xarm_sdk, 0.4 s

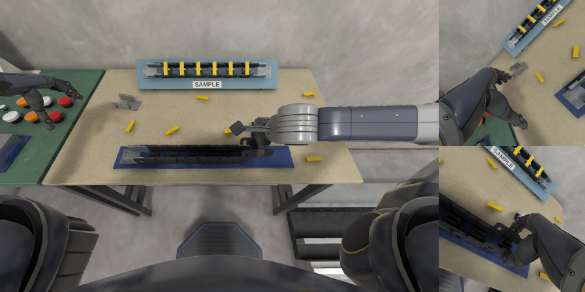R 385 -120 926, -9 1 -100, 100 1 -9, 51, tips 15 13 124, 23 79 125, 6 79 125, -10 42 56, -22 42 51. L 434 439 1031, 0 0 -100, -98 18 0, 96, tips 15 12 123, 21 -106 124, 4 -106 125, -13 -107 122, -28 -104 102. Base. Head 0 58. Camera 102 1 1375, 53 0 -85, 0 -100 0
right.set_servo_cartesian([385.2, -120.0, 926.0, -175.0, -0.4, 90.4])
right.set_gripper_position(449)
right.move_thumb(14.8, 13.2, 124.3)
right.move_index(23.5, 78.9, 125.2)
right.move_middle(6.0, 79.0, 125.2)
right.move_ring(-10.2, 42.1, 55.9)
right.move_little(-21.7, 41.6, 51.2)
left.set_servo_cartesian([434.1, 438.8, 1031.3, 180.0, 0.1, -100.2])
left.set_gripper_position(850)
left.move_thumb(15.1, 12.0, 123.1)
left.move_index(21.1, -105.7, 124.2)
left.move_middle(4.0, -106.2, 125.3)
left.move_ring(-12.5, -106.9, 121.5)
left.move_little(-28.1, -104.4, 102.2)
base.move(0.0, 0.0, 0.0)
head.move(0.1, 58.0)

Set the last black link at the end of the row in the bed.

right.set_servo_cartesian([383.7, -119.3, 921.3, -175.9, -0.4, 89.9])
right.set_gripper_position(317)
right.move_thumb(16.1, 34.4, 121.2)
right.move_index(22.7, 68.5, 124.0)
right.move_middle(5.5, 68.6, 123.0)
right.move_ring(-10.0, 42.0, 56.3)
right.move_little(-21.1, 41.0, 51.7)
left.set_servo_cartesian([434.2, 438.7, 1031.2, 180.0, 0.2, -100.2])
base.move(-0.1, 0.1, 0.0)
head.move(-0.1, 57.9)
